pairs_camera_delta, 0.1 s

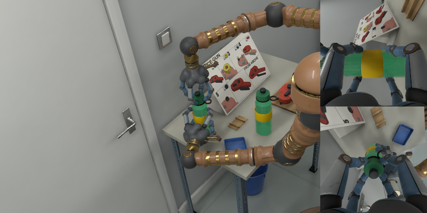R 178 -46 1761, 20 74 64, -42 65 -63, 52, tips 0 -36 179, 36 0 178, 0 36 179, -35 0 178. L 203 47 1841, 27 -66 70, 80 55 22, 96, tips 0 60 178, 55 1 178, -2 -56 178, -59 -2 178. Base. Camera 1363, -19 -75 -64

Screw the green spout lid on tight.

R: position x=+0 y=+1 z=+0 rotation rx=+1.7 ry=+6.7 rz=+5.7 grip=-15 thumb thumb_x=+0 thumb_y=+16 thumb_z=-7 index index_x=-20 index_y=+0 index_z=-9 middle middle_x=+0 middle_y=-22 middle_z=-10 ring ring_x=+21 ring_y=-2 ring_z=-10 | L: position x=+0 y=+0 z=+0 rotation rx=+0.0 ry=+0.0 rz=-0.1 grip=-15 thumb thumb_x=+0 thumb_y=-13 thumb_z=-3 index index_x=-15 index_y=-11 index_z=-4 middle middle_x=+11 middle_y=+15 middle_z=-4 ring ring_x=+15 ring_y=+12 ring_z=-3 | base forward=+0 left=+0 turn_left=+0.0
